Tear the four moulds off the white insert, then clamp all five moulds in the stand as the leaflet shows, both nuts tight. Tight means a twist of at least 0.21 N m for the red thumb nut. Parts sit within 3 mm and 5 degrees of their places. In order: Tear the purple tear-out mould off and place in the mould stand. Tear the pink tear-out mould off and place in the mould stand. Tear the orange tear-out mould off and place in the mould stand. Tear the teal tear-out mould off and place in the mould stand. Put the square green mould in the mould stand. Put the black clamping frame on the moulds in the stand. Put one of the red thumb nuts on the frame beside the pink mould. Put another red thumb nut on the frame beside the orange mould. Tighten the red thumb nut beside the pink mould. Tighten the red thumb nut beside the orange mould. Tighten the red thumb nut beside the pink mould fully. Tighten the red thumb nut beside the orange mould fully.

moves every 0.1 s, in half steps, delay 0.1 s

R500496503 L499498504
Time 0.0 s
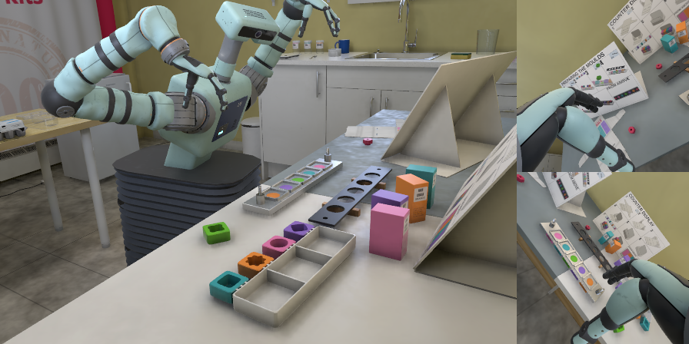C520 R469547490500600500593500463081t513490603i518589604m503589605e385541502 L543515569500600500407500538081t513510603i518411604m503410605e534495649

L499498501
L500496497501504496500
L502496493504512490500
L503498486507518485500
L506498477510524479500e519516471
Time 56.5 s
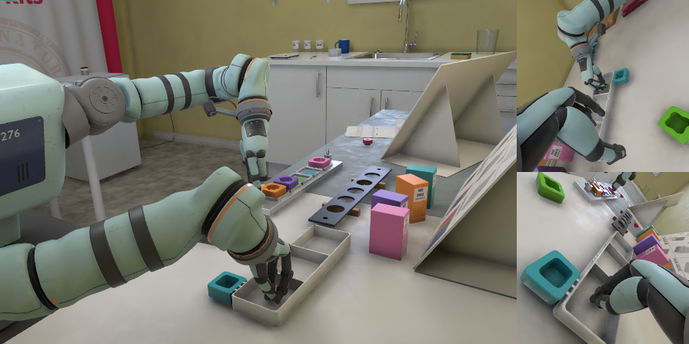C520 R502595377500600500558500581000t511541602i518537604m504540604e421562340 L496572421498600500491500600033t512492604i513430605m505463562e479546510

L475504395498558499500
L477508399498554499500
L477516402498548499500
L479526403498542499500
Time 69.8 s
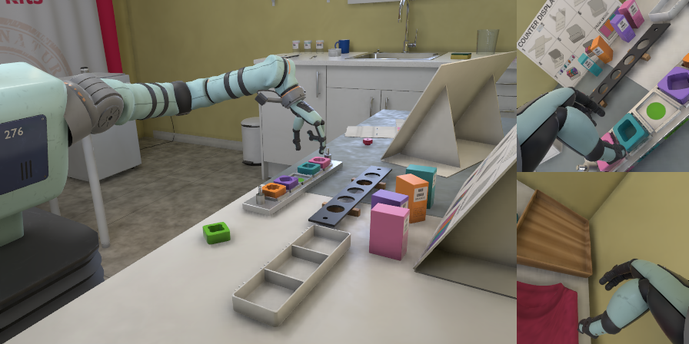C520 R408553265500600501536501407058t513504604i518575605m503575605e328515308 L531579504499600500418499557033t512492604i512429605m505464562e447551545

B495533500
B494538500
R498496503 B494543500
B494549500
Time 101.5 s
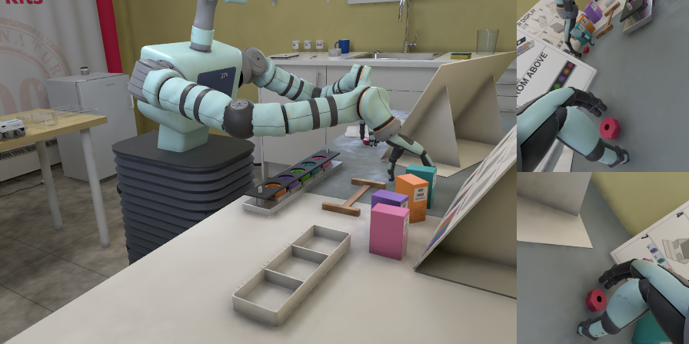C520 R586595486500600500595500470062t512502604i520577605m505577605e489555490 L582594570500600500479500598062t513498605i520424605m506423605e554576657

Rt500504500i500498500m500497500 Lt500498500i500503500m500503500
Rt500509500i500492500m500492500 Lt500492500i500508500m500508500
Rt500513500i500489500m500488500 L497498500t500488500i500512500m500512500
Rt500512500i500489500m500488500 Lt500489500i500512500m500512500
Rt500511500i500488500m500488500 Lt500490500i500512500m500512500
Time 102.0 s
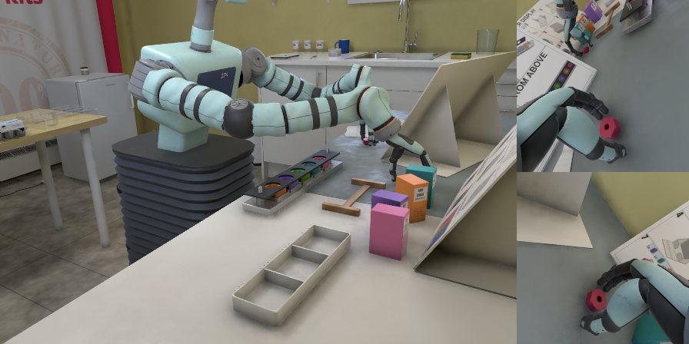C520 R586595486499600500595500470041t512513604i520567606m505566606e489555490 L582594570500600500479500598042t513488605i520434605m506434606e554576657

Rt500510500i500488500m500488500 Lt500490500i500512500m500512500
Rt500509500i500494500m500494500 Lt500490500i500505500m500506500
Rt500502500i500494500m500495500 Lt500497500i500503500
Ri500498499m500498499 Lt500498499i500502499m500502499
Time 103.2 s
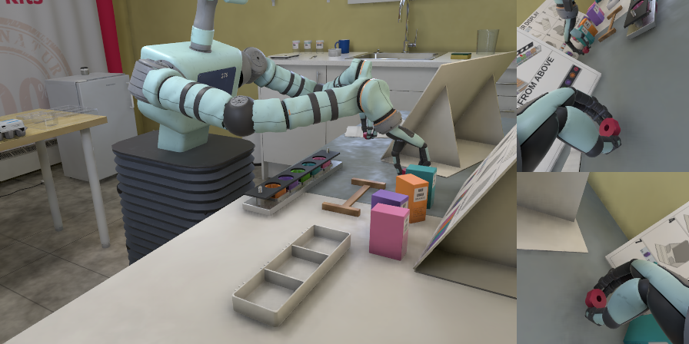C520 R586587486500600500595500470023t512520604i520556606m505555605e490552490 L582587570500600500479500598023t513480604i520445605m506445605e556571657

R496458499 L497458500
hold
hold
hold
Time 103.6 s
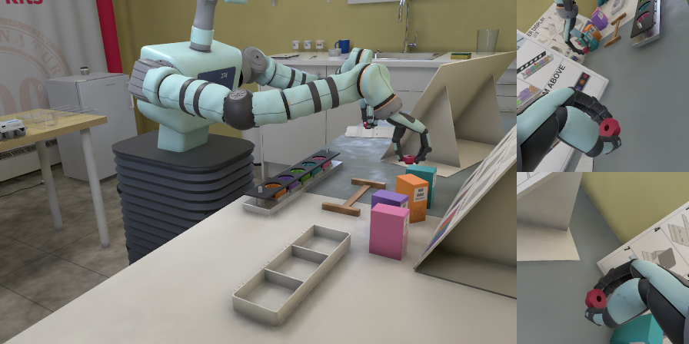C520 R586582486500600500595500470023t512520604i520556606m505555605e490550489 L582582570500600500479500598023t513480604i520445605m506445605e558568657

hold
B496493500
B490481500
B483470499
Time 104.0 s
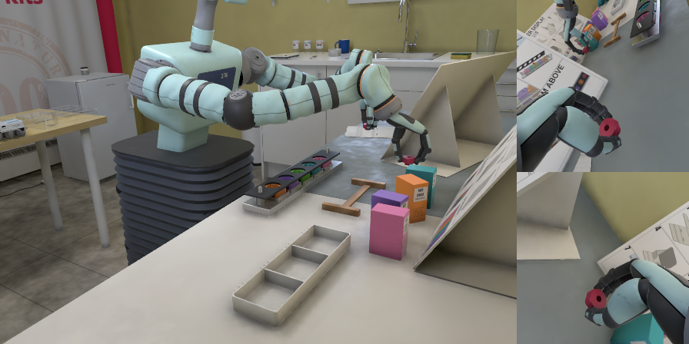C520 R583583485499600500595501470023t512520604i520556606m505555605e486550487 L579583569499600499478500598023t513480604i520445605m506445605e554568655

B477460499
B474453499
B472450499
B473451499
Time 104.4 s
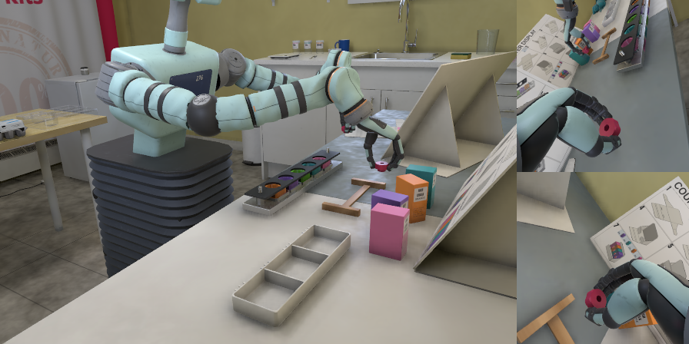C520 R561582472500600501595500469023t512520604i520556606m505555605e465550476 L558582557500600500479500598023t513480604i520445605m506445605e534568643

B476456499
L502498501 B480464499
B486474499
B493487500
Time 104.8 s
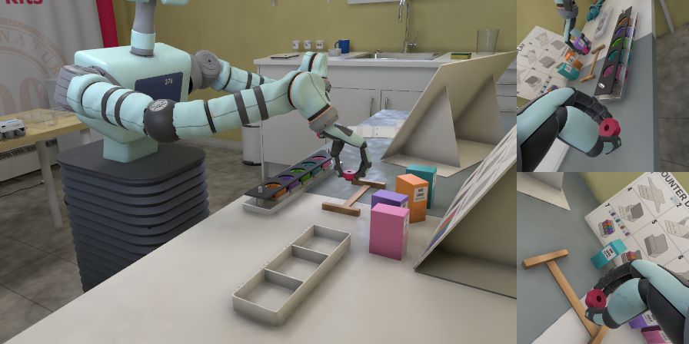C520 R544582463501600501595500469023t512520604i520556606m505555605e449550467 L541581547500600500479500598023t513480604i520445605m506445605e518568634

hold
hold
hold
hold
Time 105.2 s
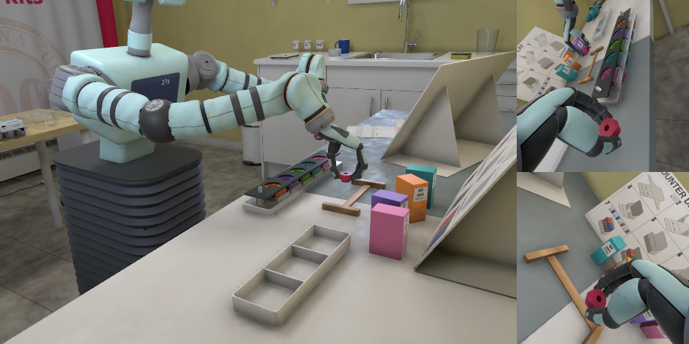C520 R545582463500600500595500469023t512520604i520556606m505555605e449550467 L542582547500600500479500598023t513480604i520445605m506445605e517568634

hold
hold
hold
R477490498500480500500 L500494490500482500500
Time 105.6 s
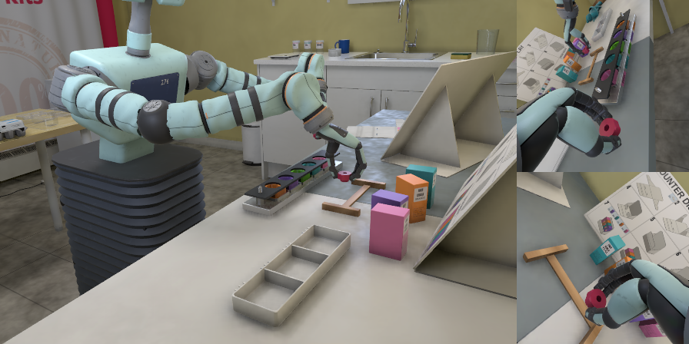C520 R544582463500600500595500469023t512520604i520556606m505555605e448550467 L541582547500600500479500598023t513480604i520445605m506445605e517568634

R452482495500458500500 L499490477500462500500
R437478489500444500500 L499486467500450500500
R430480487500436500500 L500486466500446500500
R438486490502432501500 L502488467500444500500e516490453
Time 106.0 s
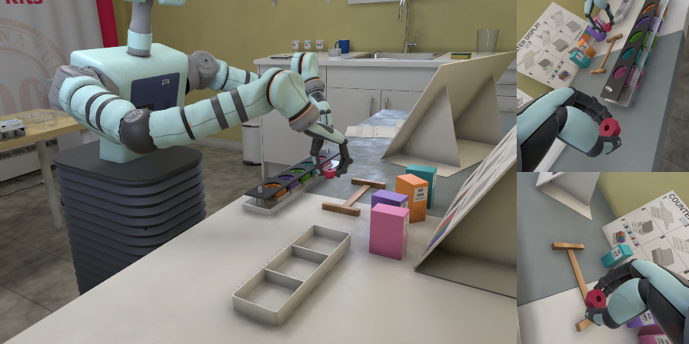C520 R532579461500600499600500508023t512520604i520556606m505555605e438554457 L542580541499600500446500584023t513480604i520445605m506445605e520564629

R449490493502432501500 L503490468500442500500e515490444
R451492492502434501500 L503490468498442499500
R449492493502434501500 L502488467498444499500
R446492493500432500500 L502488467500444500500
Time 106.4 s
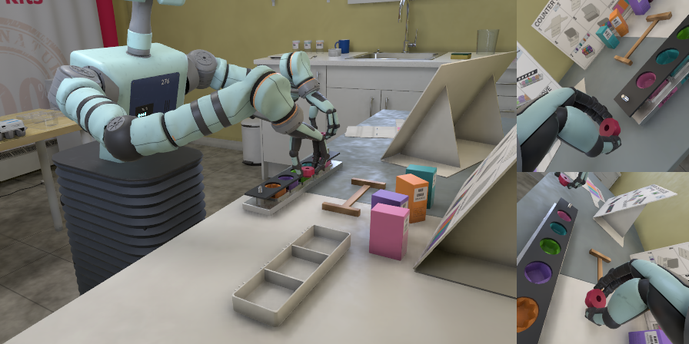C520 R521578460500600500583500556022t513520604i520556606m505555605e434555454 L543579534499600500415500553023t513480604i520445605m506445605e524560617

R447492492500432500500 L502488467500444500500
R451494492500432503500t500511498 L502486467500444497500
R452494495500432503500 L502486467498444499500
R440492494499434502500 L500488468500446500500
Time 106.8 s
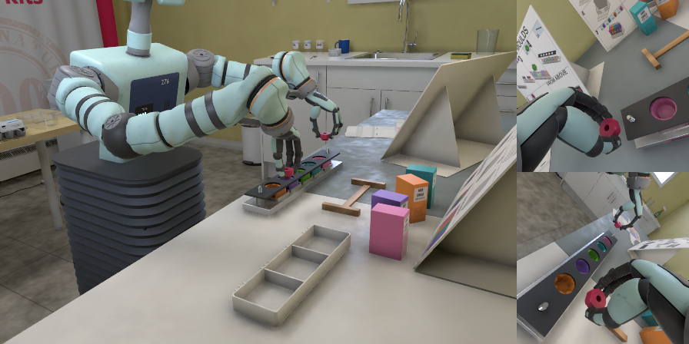C520 R511577458500600500544500590022t512521604i520556606m505555605e435552454 L544577526500600500401500513023t513480604i520445605m506445605e525552602

R430488492500438500500 L498490472500450500500
R441486493500450500500 L499488477498458499500e497446449
R461488497499462502500 L500486486498470499500e497446463
R480494500500478503500 L500492493500484500500t500490498e496468478
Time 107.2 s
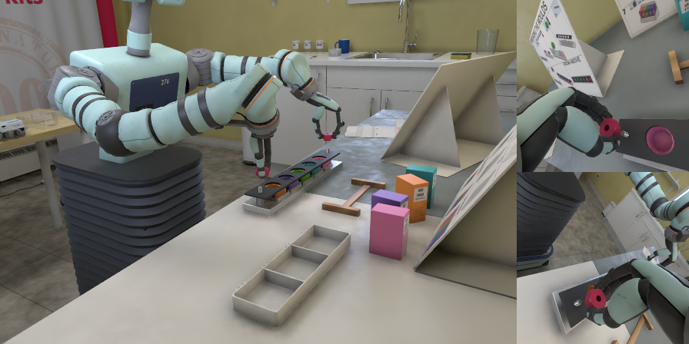C520 R499575456501600500507500600022t512521604i520556606m505555605e432550451 L544575520500600500402500481023t513480604i520445605m506445605e525540591

Le497490490
L498500503
L498498503
R496498502
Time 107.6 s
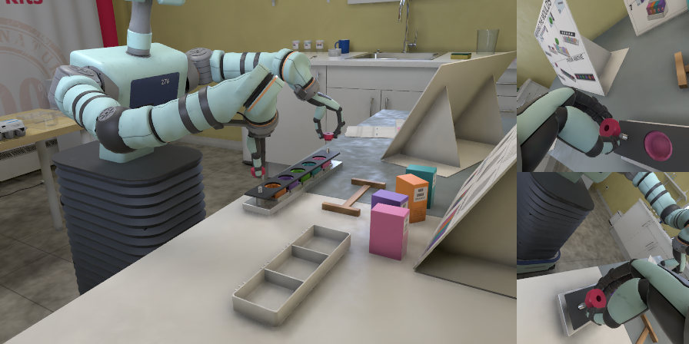C520 R499575456500600500504500600022t512521604i520556606m505555605e433549451 L545575520500600500402500479023t512480604i520445605m506445605e524538590

hold
R499500502 L498498503
R501510506 L498508506498500499500
R503520507 L500518507
R503520507 L499520504
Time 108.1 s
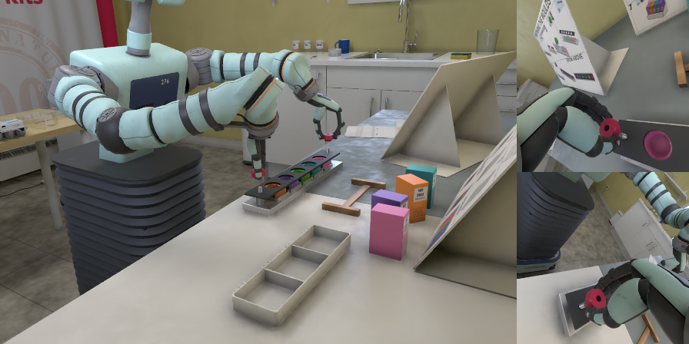C520 R499577457500600500504500600022t512521604i520556606m505555605e433551452 L545577521500600499402500479023t512480604i520445605m506445605e525540591

R500516503 L498516503
R499510502 L499508502
R499504502 L499502502
R498500503 L498500503
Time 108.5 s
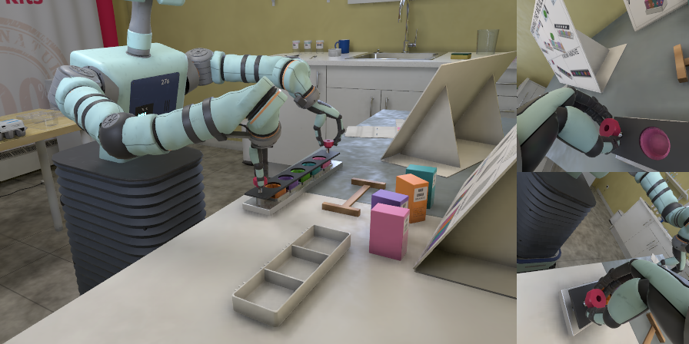C520 R500581457500600500504500600022t512521604i520556606m505555605e433553453 L545581521500600499402500479023t512480604i520445605m506445605e525542591

L497500505
R496500502
L497498500
R497496500 L496498499
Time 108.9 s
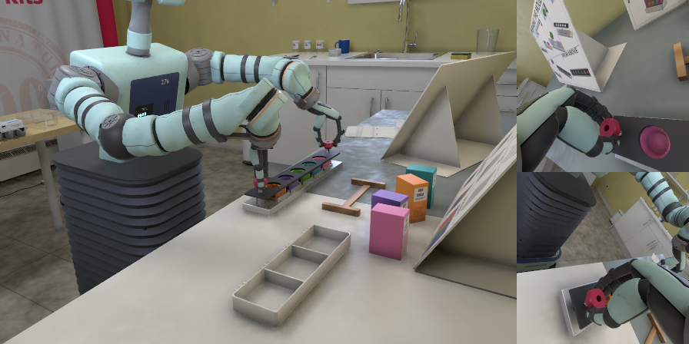C520 R499582457500600500504500600022t512521604i520556606m505555605e433553453 L545581521500600499402500479023t512480604i520445605m506445605e525542591

R497496500
R497498500
L499498502
hold
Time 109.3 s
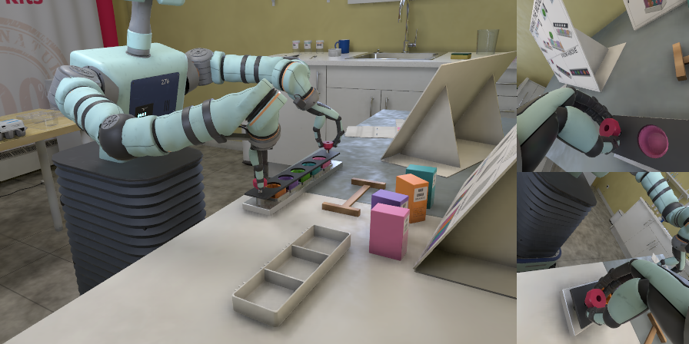C520 R499582457500600500504500600022t512521604i520556606m505555605e433553453 L544581521500600499402500479023t512480604i520445605m506445605e525542591

hold
hold
R498502503500502500500 L498500503500502500500
R498508503500506500500 L499506502500504500500
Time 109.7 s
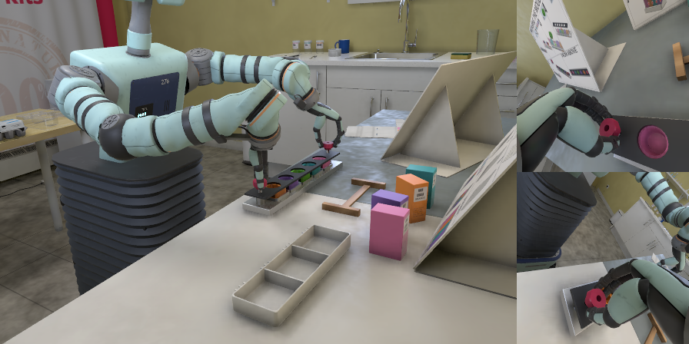C520 R499582457500600500505500600022t512521604i520556606m505555605e433554453 L545582521500600499402500480023t512480604i520445605m506445605e525542591

R498506503500512500500t502510497i500493498 L499506502500512500500
R499502502498522499500 L499502502500524500500
R497502500500546500500 L499500502500546500500
R497500500500572500500 L497500500500570500500
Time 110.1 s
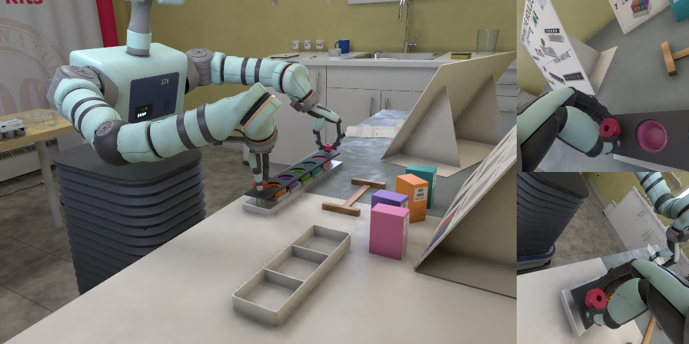C520 R499583457500600500525500597022t511520604i521555605m505555605e428558450 L545583521500600500400500500023t513481604i520446605m506445605e525547596

R498500499500590500500 L497500500499590502500
R497500498500602500500e433540477 L497498500499602502500
R497500498501606498500 L497500500498608499500
R496500499500608497500 L499500502498608499500
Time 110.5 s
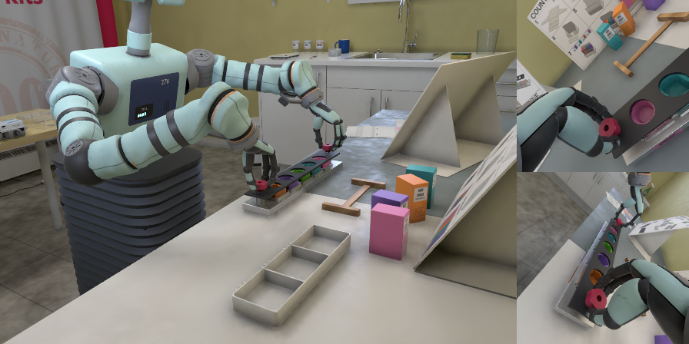C520 R499584457499600500584501554022t511521604i521556605m505555605e413565445 L544583521499600500427499568023t513480604i520445605m506445605e525555610

R496500499498608499500t504510498m500497499 L499500502498606499500
R494500501501606498500e485498494 L499500502499606502500
R494500501501606498500 L499500502499608502500
R496500502500608500500 L499500502499608502500
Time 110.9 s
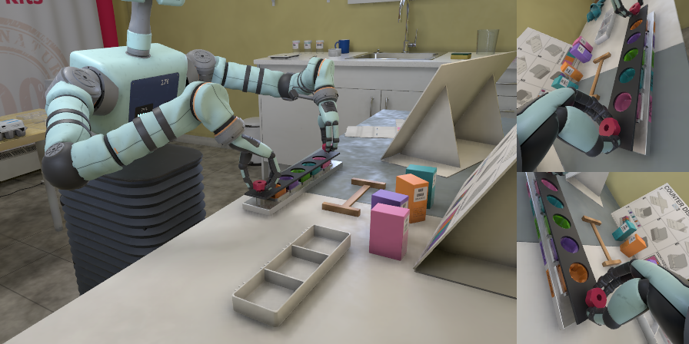C520 R499584457499600500597501475022t512522604i521557605m505555605e409563443 L544583520500600501500499600023t513480604i520445605m506445605e525557611

R496500502500608500500 L499498502499608502500
R498500503498608499500 L499498502500608500500
R498500503497608500500 L498498503500608500500
R498500503499600502500 L498498503500600500500
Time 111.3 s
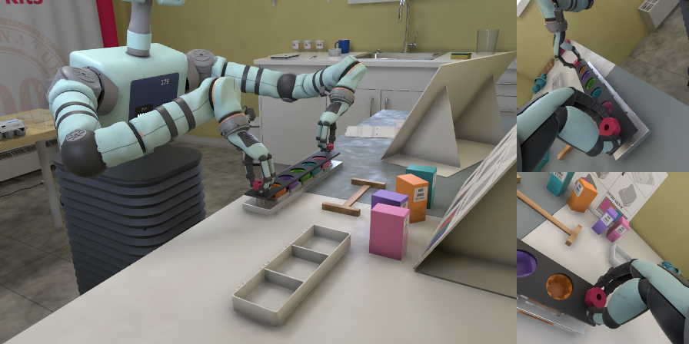C520 R498584457500600501547501412022t513521604i521557605m505555605e421556446 L543583521500600500573500568023t513480604i520445606m506445605e524554594

R498498503497562500500 L497498500500562500500t500492498i500507498m499506498
R499498502497522500500
L499498502501504498500
L499498502
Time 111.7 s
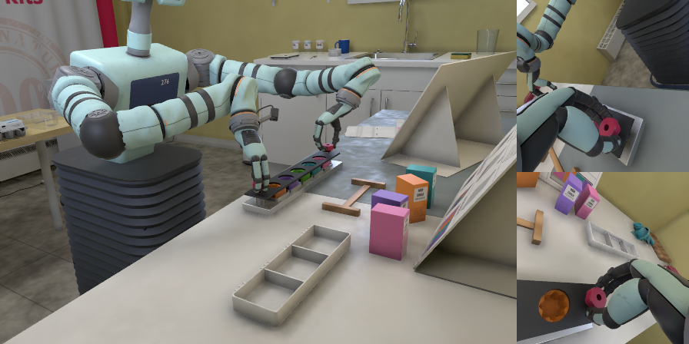C520 R498584457500600500521500402022t513521604i521556605m505555605e427550447 L543583521500600500589500546022t514480604i521445605m505445605e522550586

R499498502500498500500t502507499i498495499 L499498502500498500500t499493499i499504499m500504499
R502496504500490500500t501502500i499498500m500499500e500500500 L499496504500490500500t500498500i500501500m500501500
R507494505500480500500t500499500i500501500m500501500e496506499 L499496504501480498500t500501500i500499500m500499500
R504494505500468500500t500499500i501501500m500501500 L499496504500468500500i500499500m500499500
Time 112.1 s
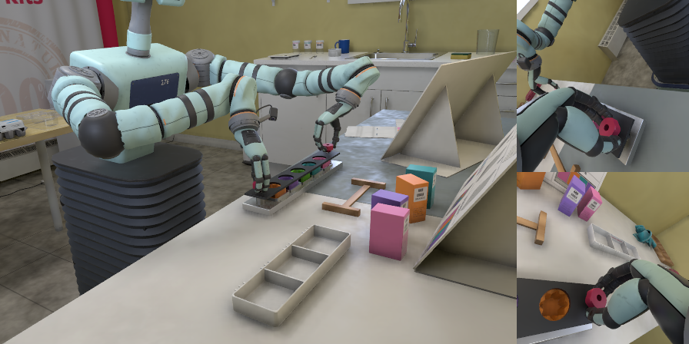C520 R499584457500600500529500404024t512520604i521557606m505555605e426550447 L543583521500600501585499552024t513481604i521444606m505444606e523551589

R501496506500454500500t501499500i501502500m500502500 L499498504499454502500t500502500i500498500m500498500
R499496504500428500500t501498500i500503500m500502500 L499498504500426500500t501503500i500498500m500498500
R498496503500400500500 L498496503500400500500i500498500m500498499
R496496502501388498500t500499500m500501499 L496496502498388499500t500501500i500498500e500524579
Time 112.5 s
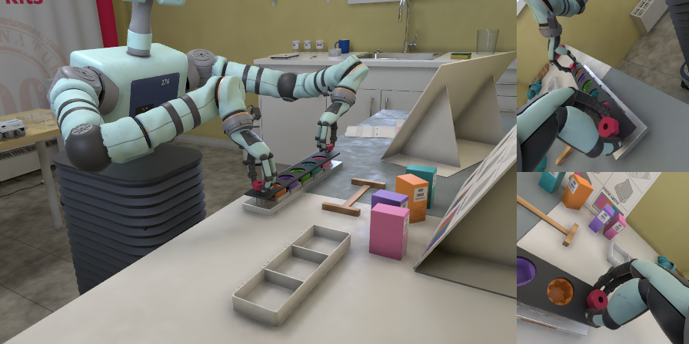C520 R499583458499600500574501433029t513518604i521560606m505559606e416558444 L544583521500600501545499589030t514483604i521441606m505441606e525556604

R496496499501386498500t500501500 L496496502498386499500t500499500
R497498498501386498500 L497496500497386500500
R498498499501386498500 L497498500497388500500i500501500
R498498499501388498500e521514512 L496498499497388500500t500499500m500501500
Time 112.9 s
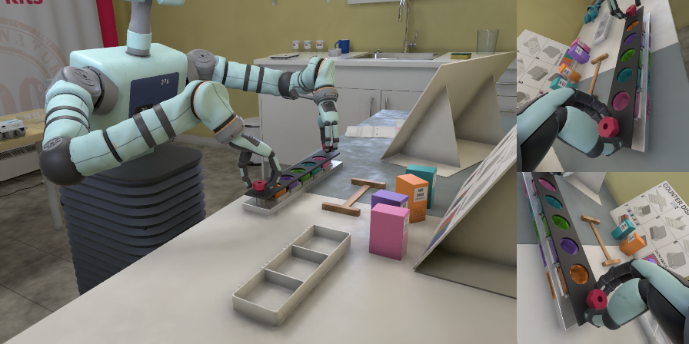C520 R499583457499600500599501514028t513519604i521560606m505559605e408562442 L544583521499600501461499592030t514483604i521440606m505440605e525555614

R498498499500388500500i500501500m500502500 L497496498498386499500e505486459
R499498502500386500500 L498496499498386499500
R499496502502386501500 L500498500498386499500
R499496502502386501500t500499500 L500496500501386498500
